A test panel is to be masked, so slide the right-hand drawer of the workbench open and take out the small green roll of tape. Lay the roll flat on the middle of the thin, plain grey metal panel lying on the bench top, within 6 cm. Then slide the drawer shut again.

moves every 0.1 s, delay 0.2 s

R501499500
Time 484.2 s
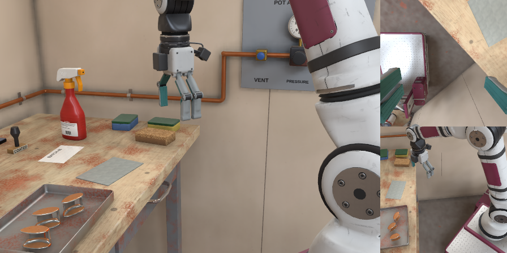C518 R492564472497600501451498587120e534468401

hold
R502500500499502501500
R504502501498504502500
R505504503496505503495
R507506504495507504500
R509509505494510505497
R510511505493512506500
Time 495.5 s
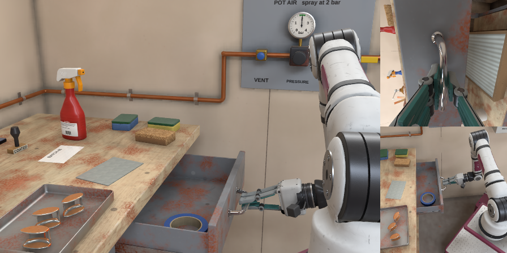C518 R540633495409528529527596492010e579531467

hold
R502499496
R504499495
R506499495
R506499495
R506499495
R506499495
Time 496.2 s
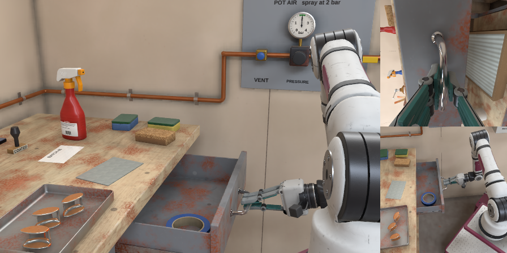C518 R542633495409528529527596492010e580531467

R507499495
R507499495
R507499495
R506499495
R506499495
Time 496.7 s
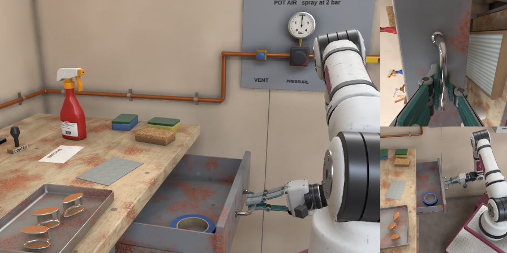C518 R545633494408528529527596492010e581531467

R507499495
R507500495
R507500495
R507500495
R507500495
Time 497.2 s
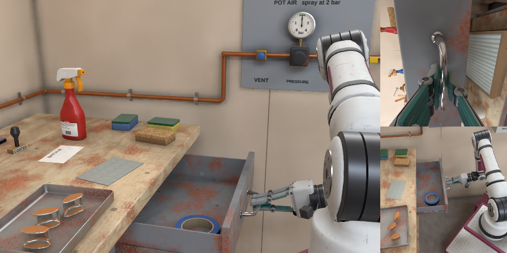C518 R548633493408528529527596492010e583532467

R507500495
R507500495
R507500495
R506500495
R506500495
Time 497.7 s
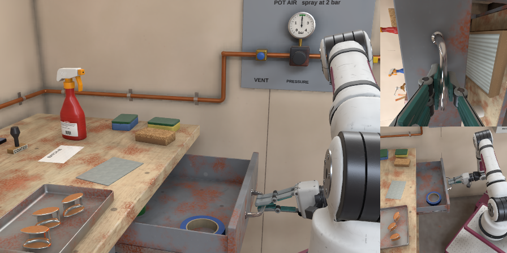C518 R551633492408528529527596492010e585532466

R507500495
R507500495
R507500495
R507500495
R507500495
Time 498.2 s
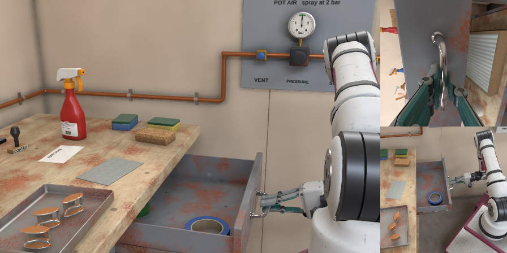C518 R554633491408528529527596492010e587532466

R507500495
R507500495
R506500495
R506500495
R507500495
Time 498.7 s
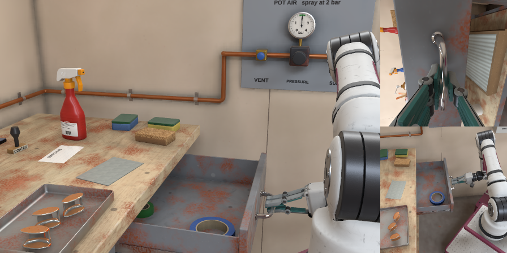C518 R557633490408528529527596492010e588533466

R507500495
R507500495
R507500495
R507500495
R507500496
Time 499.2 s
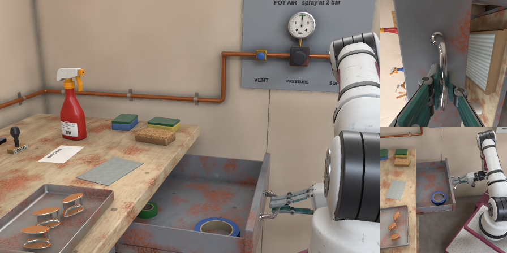C518 R560633490408528529527596492010e590533465

R507500496
R507500496
R507500496
R507500496
R507500495
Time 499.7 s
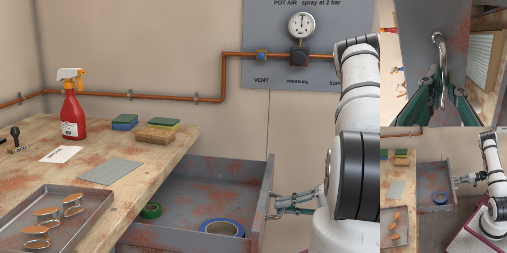C518 R563633489408528529527596492010e592533465

R507500495
R507500495
R507500496
R506500496
R504500496
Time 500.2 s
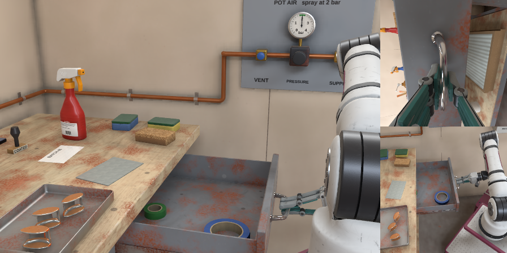C518 R565633488408528529527596492010e593534464

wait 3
R502500497
R503500497
R504500496
R506500496
R507500496
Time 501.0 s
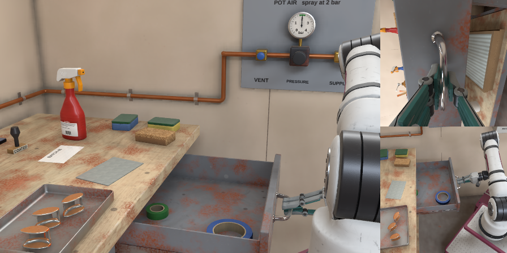C518 R567633488408528529527596492010e595534464

R507500496
R507500496
R507500496
R508500496
R508500496
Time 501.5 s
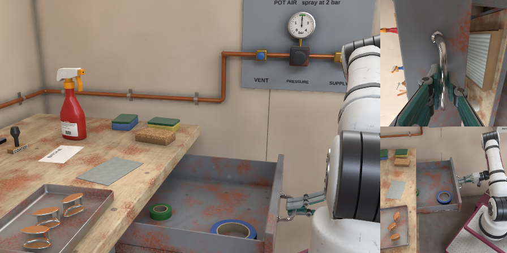C518 R569633487408528529527596492010e596534464

R508500496
R507500497
R506500497
R507499497
R508499497
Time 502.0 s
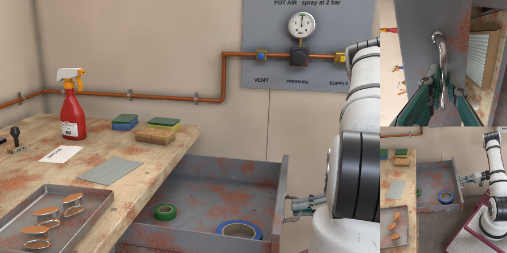C518 R573633486408528529527596492010e598535463

R508499497
R507499497
R507499497
R508499497
R508499497
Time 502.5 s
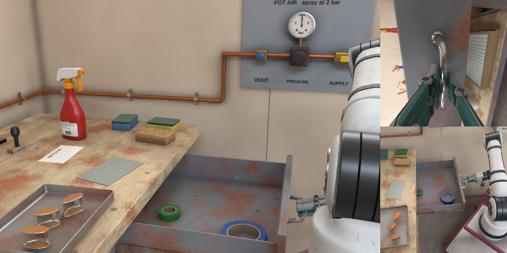C518 R576633485408528529527596492010e600535462

R508499498
R507499498
R507499498
R508499498
R508499498
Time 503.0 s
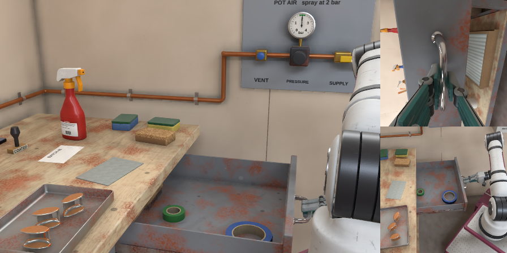C518 R579633484408528529527596492010e602536462

R508499498
R508499498
R508499499
R507499499
R506499499
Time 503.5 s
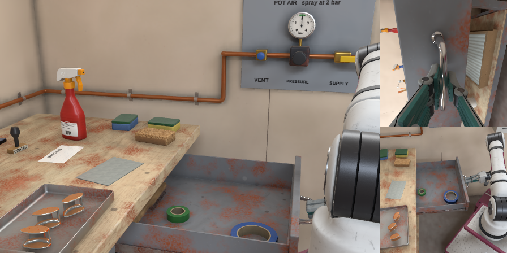C518 R581633483408528529527596492010e603536461

hold
R504499500
hold
hold
hold
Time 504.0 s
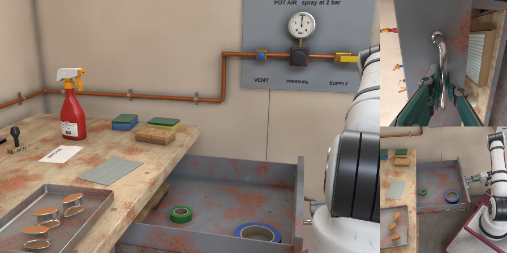C518 R583633483408528529527596492010e604537461

R500499500500500500500
hold
hold
hold
R500499500500500500530
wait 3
R501498500
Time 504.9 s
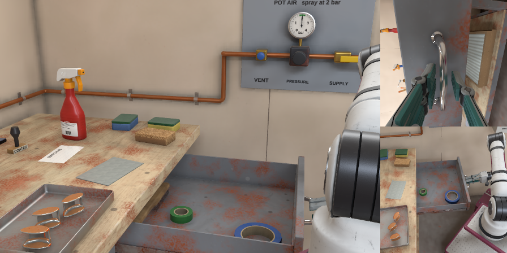C518 R583633483408528529527596492041e604537461

R506497498
R513496497499500500500
R519495495
R522493493
R520494494
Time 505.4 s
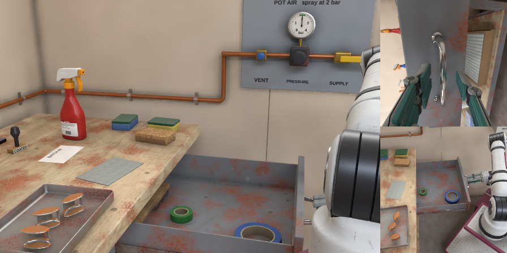C518 R588632482408528528527596491041e606537460

R515495495
R508497497
R503498499
hold
hold
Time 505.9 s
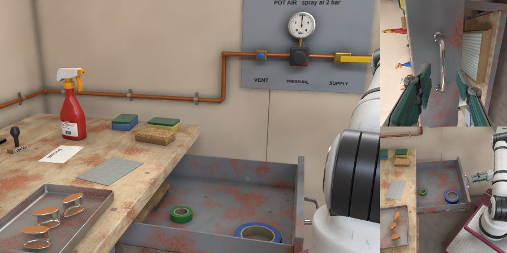C518 R595630480408528528527596491041e610536458

R501496500501499499500
R500491500501498498503
R499485500502496497500
R499479500504495495500
R498471500505493493500
R496466500505491492503
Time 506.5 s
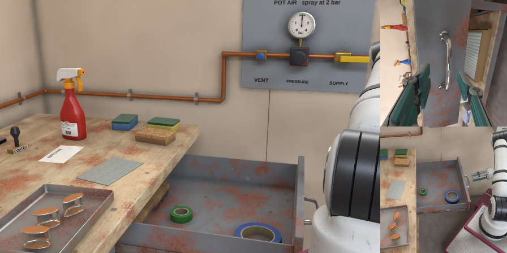C518 R595624480409532525532595496044e607530457

R494464501506490491500
R492468501507489490503
R491475501508489490500
R490482501507489490504
R486486502507489490500
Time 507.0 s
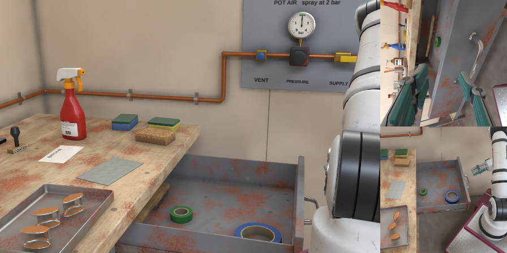C518 R591608480412545513547587515050e596511454

R482488503507489490503
R479489503507489490500
R477490504507489489504
R474491504507488489500
R472492505507489490503e466481490
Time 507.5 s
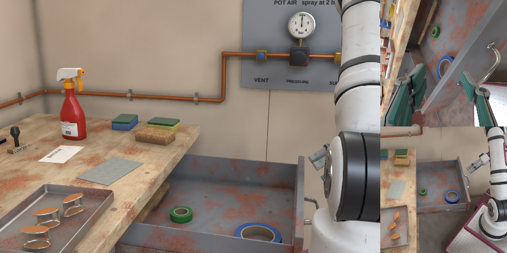C518 R580602482421561503558573537061e581498450

R469492505508489490500
R468493505508489489504
R467494505507489489500
R465495506507489489503
R465497505507489490500
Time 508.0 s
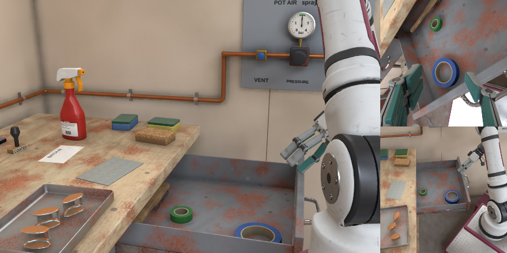C518 R563598485434576497561554558068e563488443

R465498505507489490504
R466500506507490490500
R465501506507490490503
R463505506507489490500
R462507506507490490503
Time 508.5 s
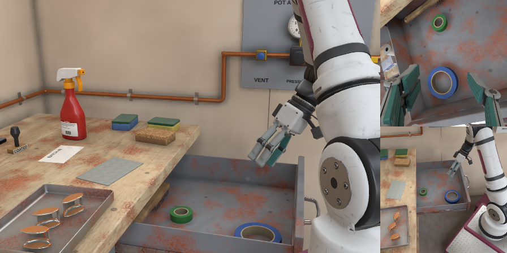C518 R546598488449586496556536574078e551483436

R461510507507490490500
R459512507508490490503
R458515508508490490500
R457517507507490490503
R458518507506490491500
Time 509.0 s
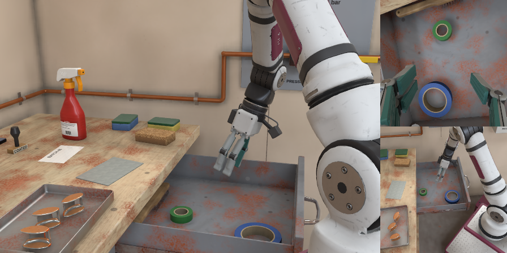C518 R521605492468595501544514589085e533484431

R461517506506491492500
R468513506505493494500
R474511504505495495500
R483507503503497497500
R490504501502498498503
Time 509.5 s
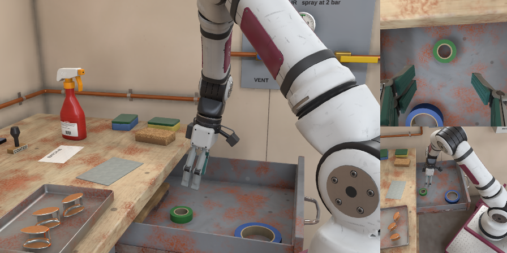C518 R502614495482598506531500595088e517491430

R496500501501499499503
hold
R501498500
hold
hold
hold
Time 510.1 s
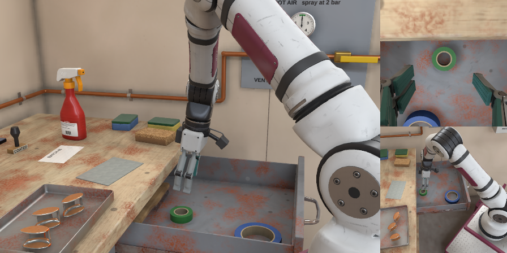C518 R499616495483598508529498596091e514493429

R501501500
R500506500500500500497
R499513501e494509506
R498519501e493513509
R498522501e495514511
R498521502e497514511
R497521502e497514511
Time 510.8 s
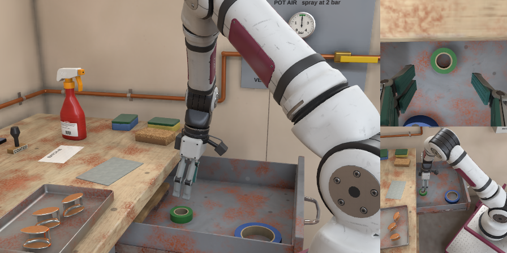C518 R498623496484598507529498596088e512498433

R497521501500500501497e497514511
R498514500
R499508500
R500503500501500500500
R501500500
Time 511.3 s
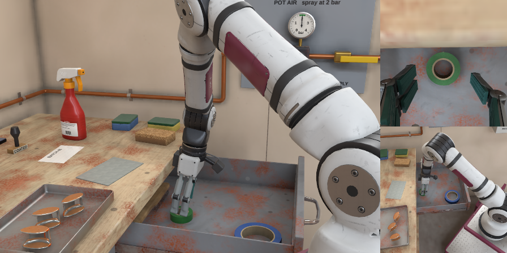C518 R496633497483598507529498596085e510504438

hold
hold
R500500499
R500502499500500500497
R500505500
R500506500500500500495
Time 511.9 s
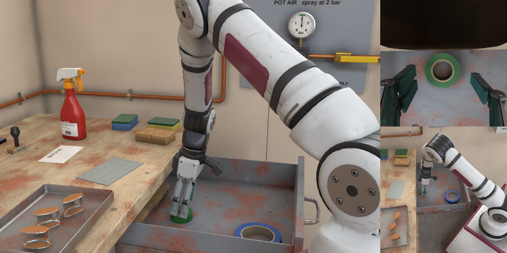C518 R496635497483598508529497596085e510505438

R499505500
R499503500
hold
hold
R501498500500500500472
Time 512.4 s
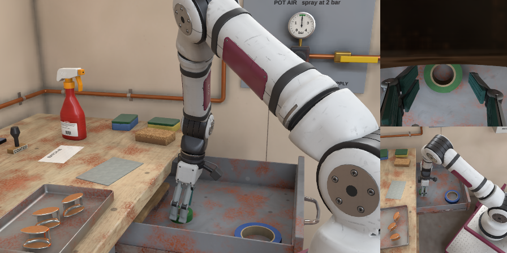C518 R495638497483598508529498596080e510507440

hold
hold
R501499499
hold
hold
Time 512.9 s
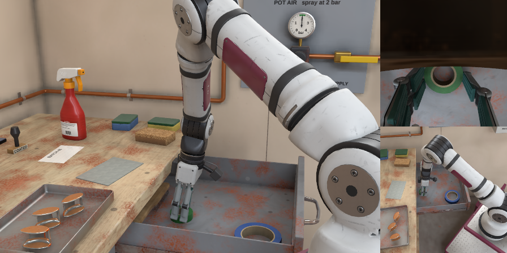C518 R495638497483598508529498596060e510507440

R502497499
R504494499
R505488498
R506483497
R508477496
R510473496
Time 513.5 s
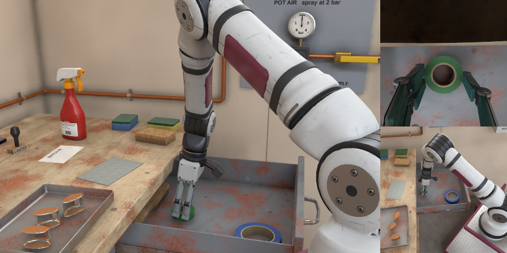C518 R497634496483598508529497596060e511504438

R509469496
R507466496
R503464497
R501463497
R499462497
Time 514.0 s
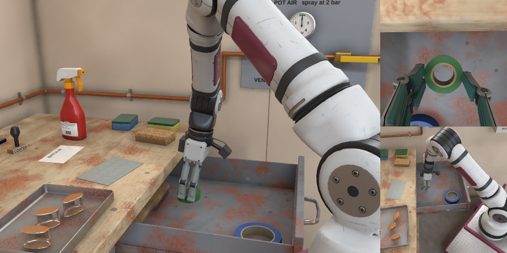C518 R501617494483598508529497596060e515493430

R498461497
R497464497e502486481
R496466497e501488482
R491470497
R487474497
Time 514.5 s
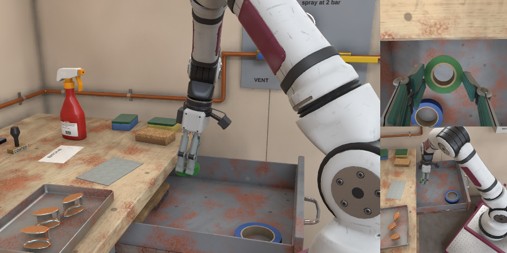C518 R499598493483598508529497596060e517484419

R478476497
R470478498
R466483499
R465489499
R465495499
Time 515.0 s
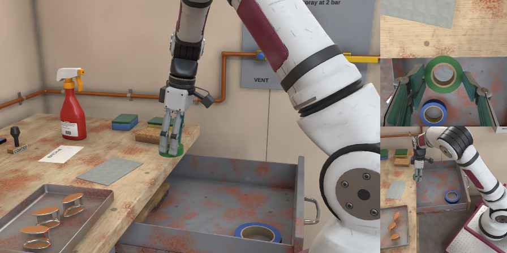C518 R486587492484598508529497596060e514482413

R465498498
R464499498
R465500499
R466502498
R468503498
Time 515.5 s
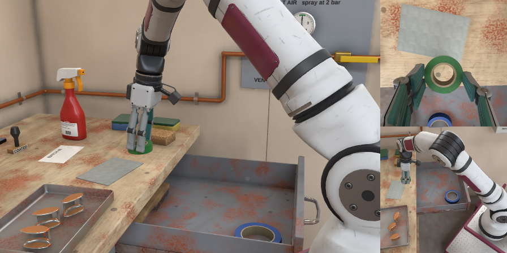C518 R466586491484598507529498596060e506488413

R474507498
R479512499e486514501
R486515499e488513502
R491514500e492510503
R495510500e495507502
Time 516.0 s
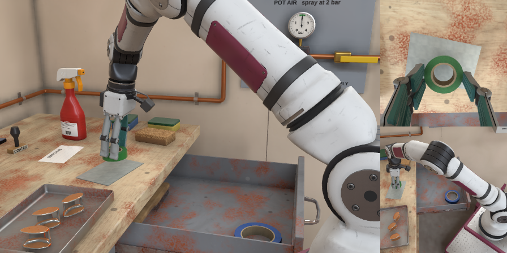C518 R453592490484598507529498596060e498496414

R497506500
hold
hold
hold
hold
hold
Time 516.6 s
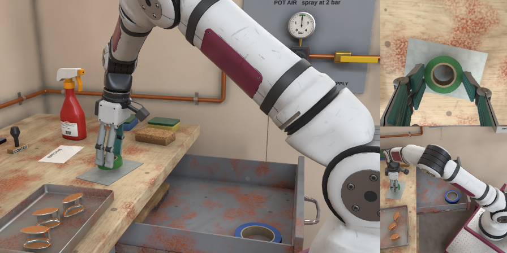C518 R451596491483598508529498596060e496498414

R502498500
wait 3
R501499500
R501501500
R502502499
R502503499
R501503499
R501502500
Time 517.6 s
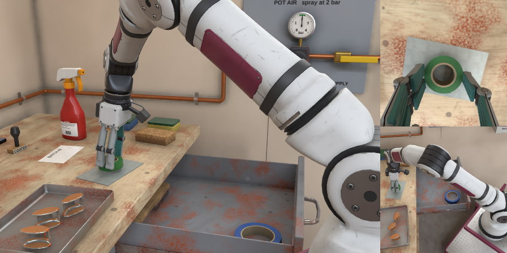C518 R451597491483598508529498596060e496498415

R501501500
R501500499
R501500499
R501500500
R501501500
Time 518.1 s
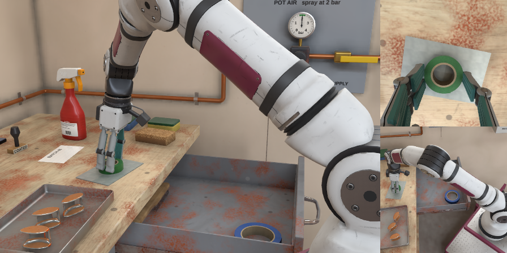C518 R451599491483598508529498596060e496499415

R501498500
R501498499
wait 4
R501498500500500500524
hold
hold
hold
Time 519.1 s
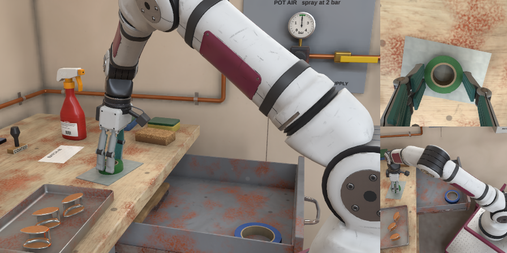C518 R451599491484598508529498596073e496499415

hold
R502494499
R503487499
R504480499
R505475499
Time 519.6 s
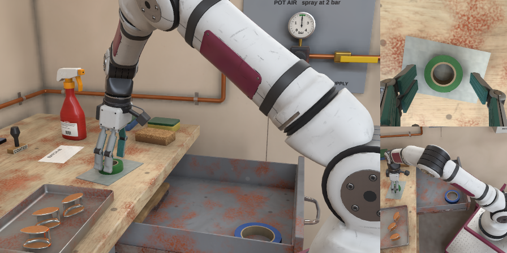C518 R451598491484598508529498596084e496499415

R505475498
R504480499
R502488499
R501494499
hold
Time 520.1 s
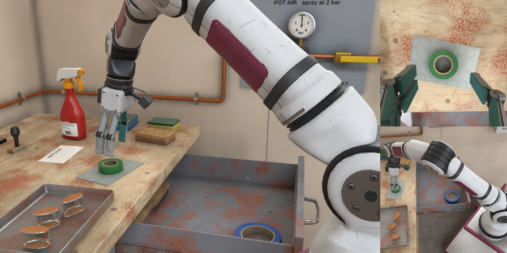C518 R453587490483598508529497596084e500493413

R501498500
hold
R504498500
R507497499500500501497
R513494499500500501497
R519492500500500500497
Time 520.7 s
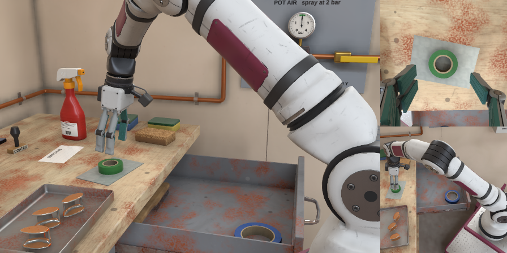C518 R454587490483598508529498596084e500492413

R527491501
R535490500
R542490500
R544493499500500500495
R547496499499501501500
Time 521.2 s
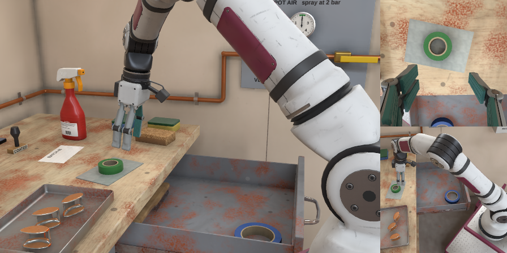C518 R467583490483598508529498596080e509485411

R547498498498502502500e521487500
R550500499498504503500
R550502499497505504495
R550504499495507506500
R548506498494508508500
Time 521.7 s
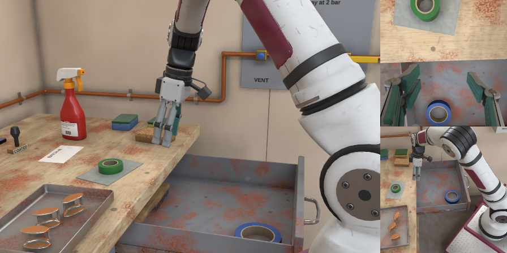C518 R492583490479598506533501594072e521478412

R549506497493509509500
R548506497493510509496
R549508497493511510500
R546508496493510510497
R547508496492511511500
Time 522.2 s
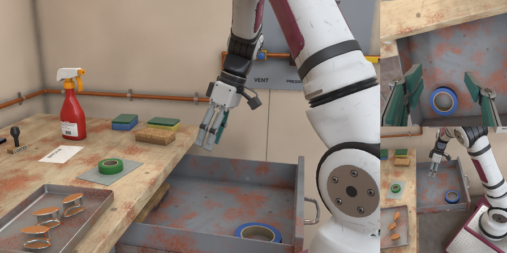C518 R519587489465594500547518587066e535476421

R544509496492511511500
R544510496492511511500
R542509496493511510496
R540508495493511510500e522515524
R538507495493510509500
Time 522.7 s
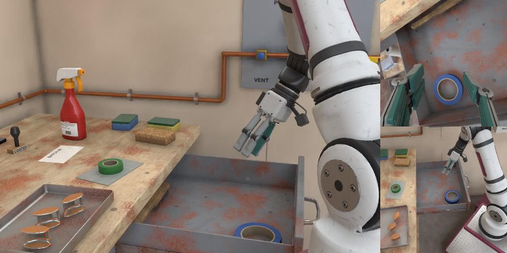C518 R543592487446584496557540572060e549481434

R536507495493509509500
R537507495493510510496
R537506495493510510500
R537506494493510510500
R536507494493511510500
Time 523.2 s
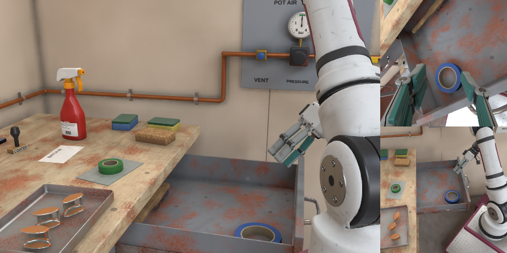C518 R563597485431572498560559554055e563491446

R534508493493511510496
R532508494493510510500
R529509494493511510500
R526510495493511510500
R522512495493511511497
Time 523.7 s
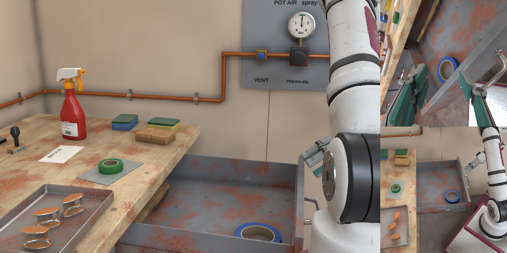C518 R582601482419558504556576533051e581502453

R518514496493510510500
R515516497493510510500
R512521498493511510500
R509527498493511510500
R508530499494510509500
